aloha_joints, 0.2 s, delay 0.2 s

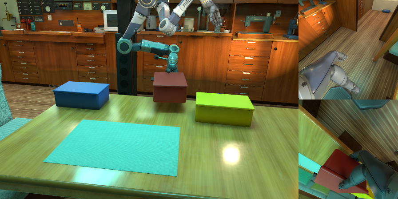R joints -2 -25 -12 103 -53 -90 -76, 229 -349 819, 8 -99 -7, -1 7 -100, 91, tips 15 -4 125, 21 106 124, 4 98 126, -13 99 122, -28 106 101. L joints -66 59 35 98 -63 -109 63, 476 -14 1119, 24 -39 -89, -54 -82 21, 96, tips 15 12 123, 21 -106 124, 4 -106 125, -13 -107 122, -28 -104 102. Torso joints 630. Camera 379 -1615 1194, -19 91 -36, 98 20 1
[-1.153, 1.032, 0.603, 1.714, -1.106, -1.908, 1.098, 1.00, 0.015, 0.012, 0.123, 0.021, -0.106, 0.124, 0.004, -0.106, 0.125, -0.013, -0.107, 0.122, -0.028, -0.104, 0.102, -0.036, -0.431, -0.206, 1.801, -0.925, -1.563, -1.323, 0.95, 0.015, -0.004, 0.125, 0.021, 0.106, 0.124, 0.004, 0.098, 0.126, -0.013, 0.099, 0.122, -0.028, 0.106, 0.101, 0.630]

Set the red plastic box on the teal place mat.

[-1.153, 1.032, 0.604, 1.713, -1.105, -1.907, 1.099, 1.00, 0.015, 0.012, 0.123, 0.021, -0.106, 0.124, 0.004, -0.106, 0.125, -0.013, -0.107, 0.122, -0.028, -0.104, 0.102, -0.005, -0.400, -0.095, 1.804, -0.904, -1.508, -1.402, 0.80, 0.013, 0.022, 0.127, 0.020, 0.085, 0.129, 0.004, 0.086, 0.125, -0.013, 0.092, 0.122, -0.029, 0.105, 0.102, 0.630]
